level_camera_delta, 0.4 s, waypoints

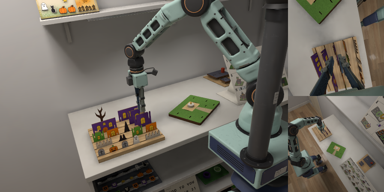R -64 513 935, 0 100 0, 39 0 -92, 20. Base. Camera 650, -4 44 90, 100 10 0

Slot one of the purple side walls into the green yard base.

R499533500500500501500 B500500500
